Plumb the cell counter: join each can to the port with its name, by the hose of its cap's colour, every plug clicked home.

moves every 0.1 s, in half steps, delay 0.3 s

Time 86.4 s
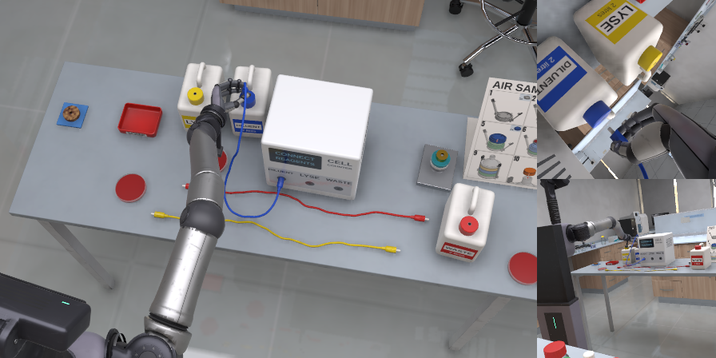C565 R464870482582527550446512583010t513527605i518550605m504548605r490543602e450822374

R499522513497500499500
R499520507
R498514501
R497510497
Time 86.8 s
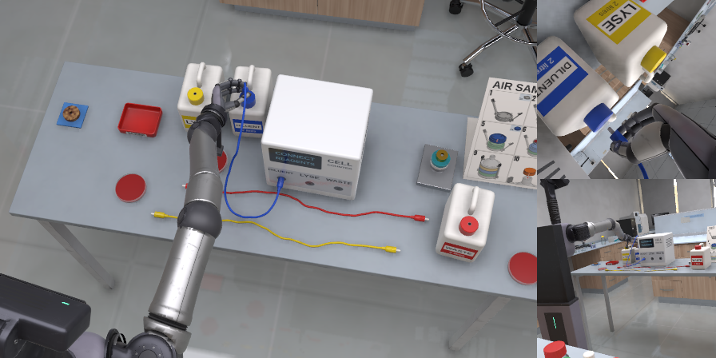C565 R465873484582527550446512583010t513526605i518550605m504547605r490543602e448824375

hold
R497504499
hold
hold
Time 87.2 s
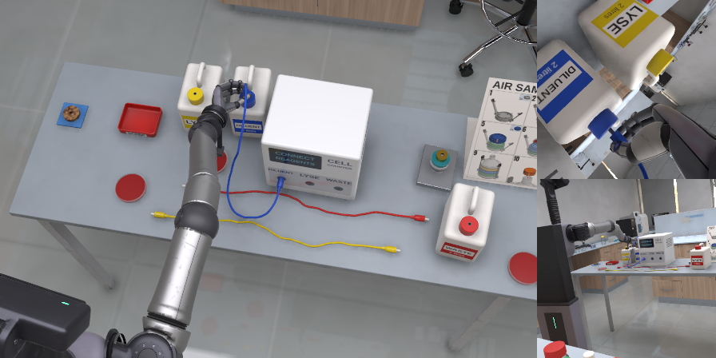C565 R464875484583527550446513583010t513526605i518550605m504547605r490542602e446828376

hold
R499508498t501521492r500499499
R499516498t501523491i500490496m500491496
R499520498
R500520500500500500500
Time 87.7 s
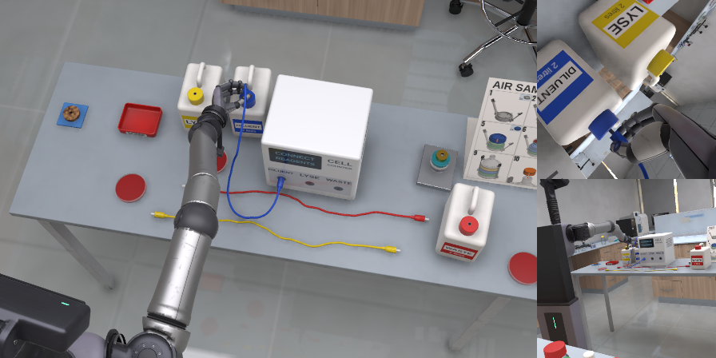C565 R464876485583527550446513583010t513526605i518550605m504547605r490542602e446828376

R500518500t503524490i499488495m501492497
R501518502t503525490
R499518498
hold
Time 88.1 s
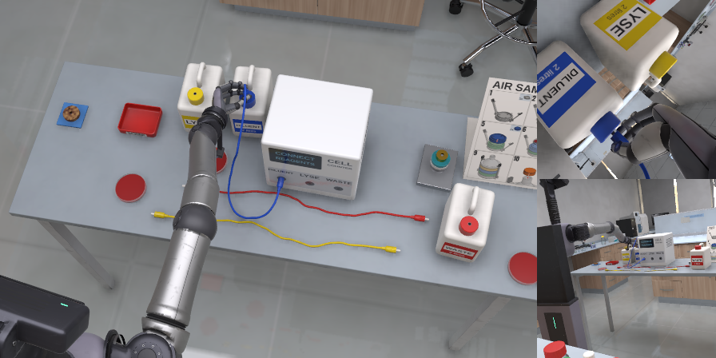C565 R464877485583526550446512583010t512526605i518550605m503547605r490543601e445830376

R498514496
R499516498
hold
hold
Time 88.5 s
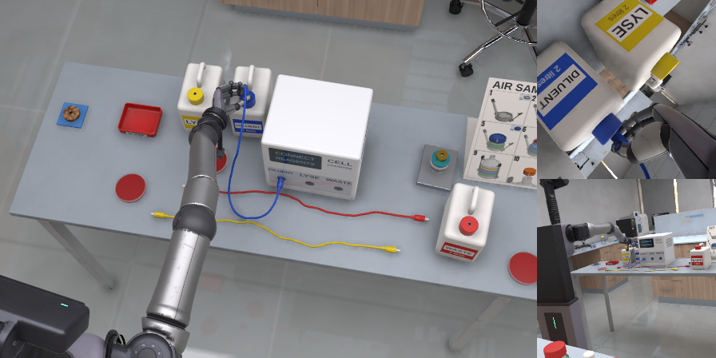C565 R464878485583526550446512583010t511526605i518549605m503548605r490543602e445831376

hold
R499506498
R499500498
R499494498
R499492498
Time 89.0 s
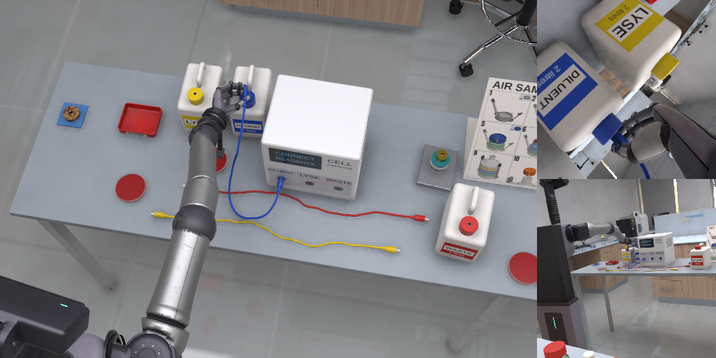C565 R464878485583526550446512583010t511526605i518549605m503548605r490543602e445831376

hold
Ri499489496
Rt502517494i499494498m500497498r500503500
Rt500503499i499503500m500506500r499512501
